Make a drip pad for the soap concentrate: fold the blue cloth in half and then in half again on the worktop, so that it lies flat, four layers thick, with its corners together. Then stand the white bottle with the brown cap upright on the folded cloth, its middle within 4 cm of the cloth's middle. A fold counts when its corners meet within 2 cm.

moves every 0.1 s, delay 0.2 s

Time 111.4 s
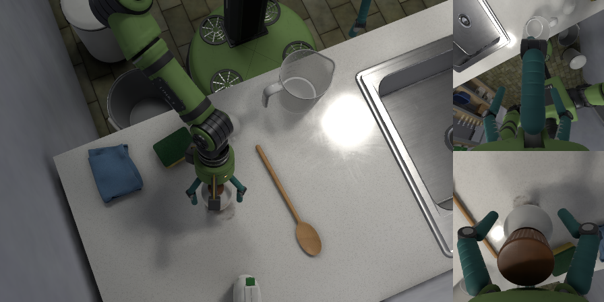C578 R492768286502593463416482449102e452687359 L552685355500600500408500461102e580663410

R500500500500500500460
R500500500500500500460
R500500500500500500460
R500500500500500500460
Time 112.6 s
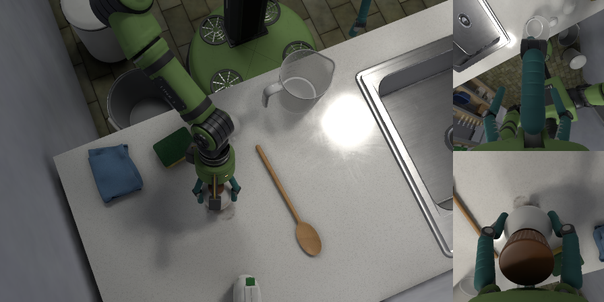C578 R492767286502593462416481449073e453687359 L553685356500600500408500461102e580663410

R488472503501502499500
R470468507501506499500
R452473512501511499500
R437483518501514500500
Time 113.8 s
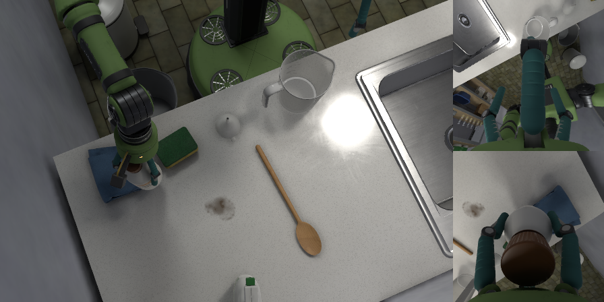C578 R443755299490594468403484483072e425693381 L552685355500600500408500461102e579663410

R460511511501510500500e489510513
R476519507
R488522503
R496518501
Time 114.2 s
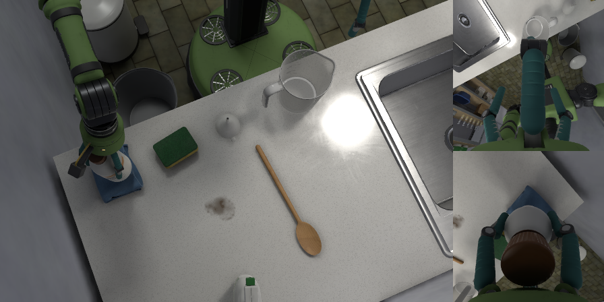C578 R431758302487595470401485493072e420698386 L552685355500600500408500461102e579663410

hold
hold
hold
hold
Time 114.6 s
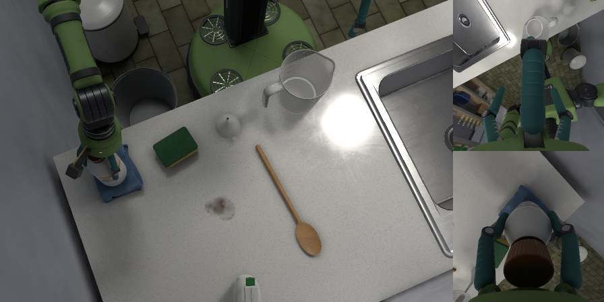C578 R430763302487594470401484493072e420700386 L552686355500600500408500461102e580663410

hold
hold
hold
hold
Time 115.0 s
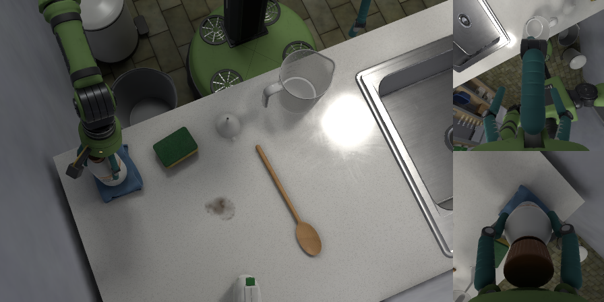C578 R430763302487594470401484493072e420700386 L552685355500600500408500461102e580663410

hold
R501501500
R501504500499500501500
R501506500
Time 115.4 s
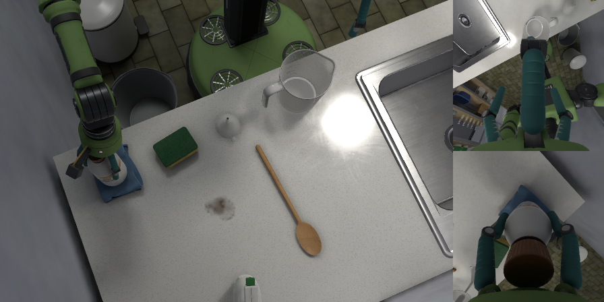C578 R430763302487594470401484493072e420700386 L552685355500600500408500461102e580663410

R500507501
R500506501
R500506501
R501506501
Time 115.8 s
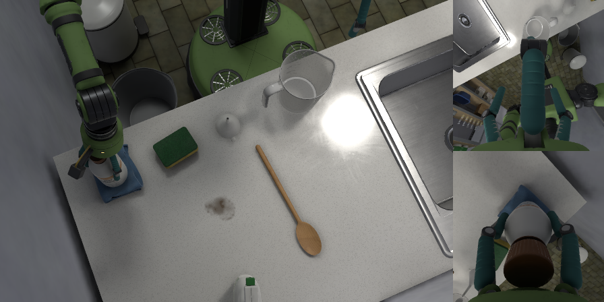C578 R430766302486594469402483493072e419700386 L552685355500600500408500461102e580663410

R501508501
R500499501
hold
hold
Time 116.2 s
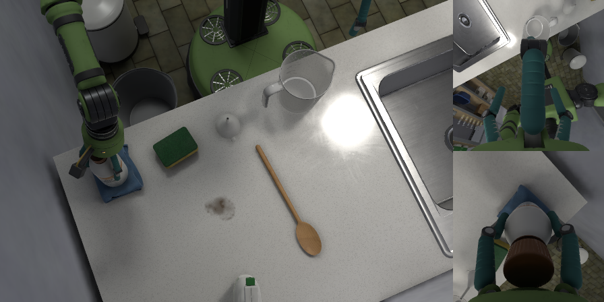C578 R430766302485594468402483494072e419701386 L553685356500600500408500461102e580663410

hold
R500498500
hold
R500500500500500500530
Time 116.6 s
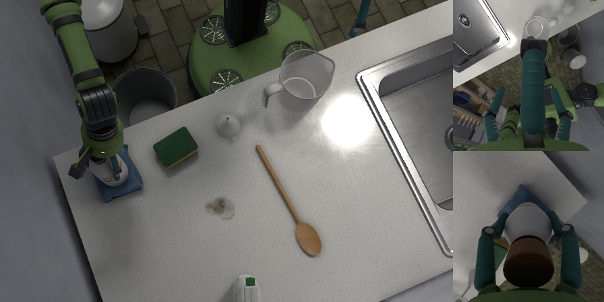C578 R430766302486594469402483494072e419701386 L552685355500600500408500461102e580663410

hold
hold
hold
hold
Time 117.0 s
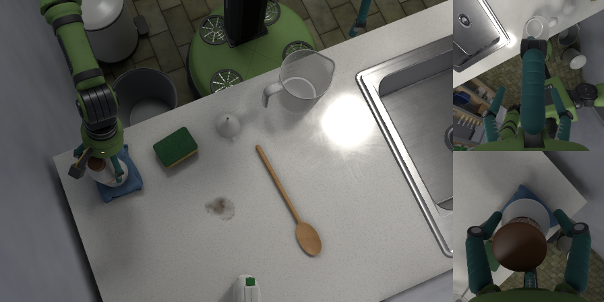C578 R430766302486594469402483494102e419701386 L552685356500600500408500461102e580663410

hold
hold
hold
R501486502
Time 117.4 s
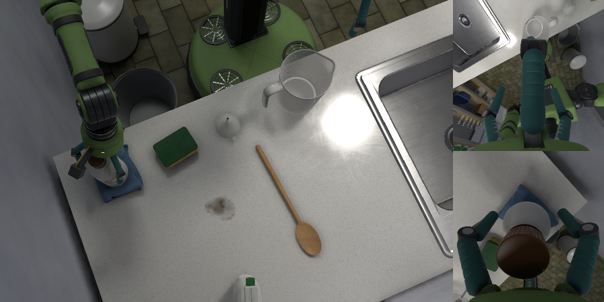C578 R430766302486594469402483494102e419701386 L552685355500600500408500461102e580663410

R502473503
R502460505
R503456506
R503454506
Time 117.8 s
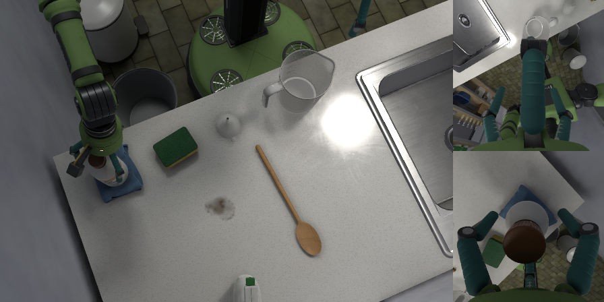C578 R430760303486594469402483494102e420698387 L552685355500600500408500461102e580663410

R503455506
R504455508
R506455512e505478511
R509455520
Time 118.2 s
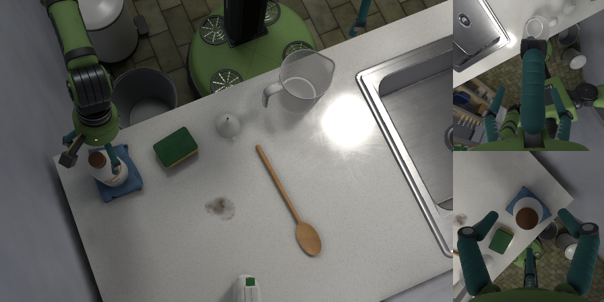C578 R431745305486594469402483494102e421692390 L552685355500600500408500461102e580663410

R512455526
R512462527
R511470523
R507482515
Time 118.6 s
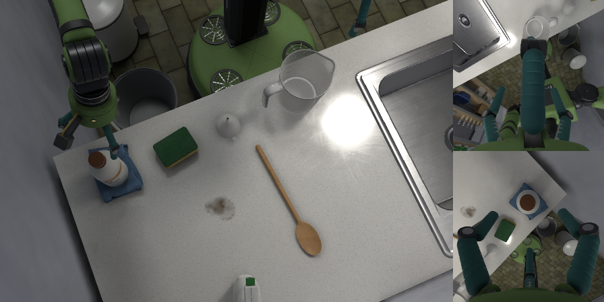C578 R435729313486594469402483494102e421685396 L553685356500600500408500461102e580663410

hold
hold
hold
hold
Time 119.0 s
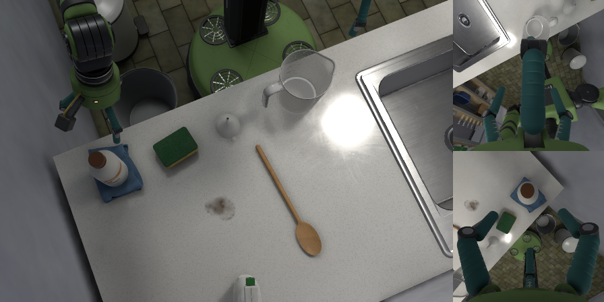C578 R436726316486594469402483493102e422684398 L552685356500600500408500461102e580663410

hold
hold
hold
hold
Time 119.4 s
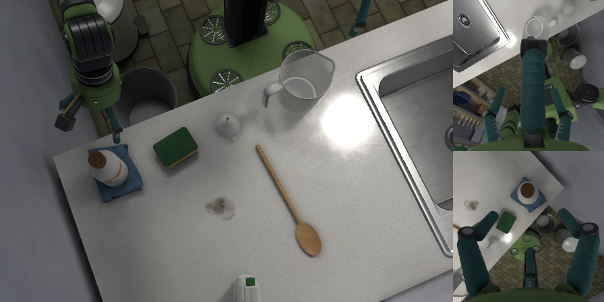C578 R436726316486594469402483493102e422684398 L552685356500600500408500461102e580663410

hold
hold
hold
hold
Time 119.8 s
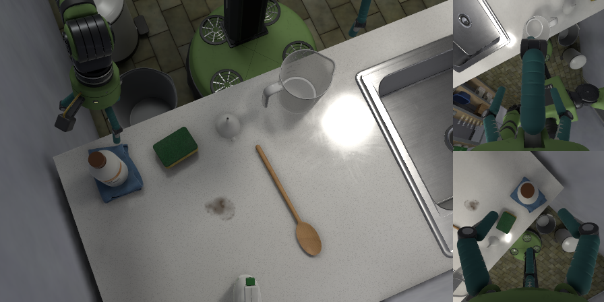C578 R436726316486594469402483493102e422684398 L552685355500600500408500461102e580663410

done
